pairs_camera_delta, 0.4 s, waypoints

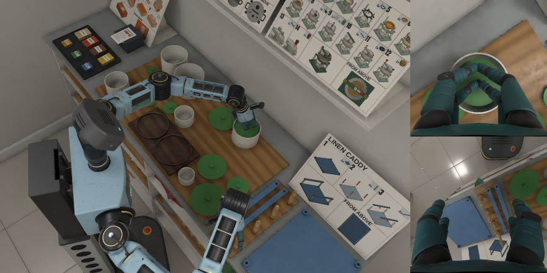R 79 307 1263, -4 56 83, -25 -81 53, 112, tips 19 -66 131, 19 66 131, -19 66 131, -19 -66 131. L 203 -54 1704, 37 50 79, 6 83 -55, 0, tips 19 3 130, 19 -6 130, -19 -9 131, -19 8 130. Base. Camera 1492, 4 -55 -83

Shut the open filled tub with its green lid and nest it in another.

R: position x=+0 y=+0 z=+0 ring ring_x=+0 ring_y=+0 ring_z=+0 | L: position x=-1 y=+1 z=+1 rotation rx=+0.0 ry=+0.2 rz=+0.5 grip=+13 thumb thumb_x=+0 thumb_y=+13 thumb_z=+2 index index_x=+0 index_y=-9 index_z=+1 middle middle_x=+0 middle_y=-7 middle_z=+1 ring ring_x=+0 ring_y=+8 ring_z=+1 | base forward=+0 left=+0 turn_left=+0.0
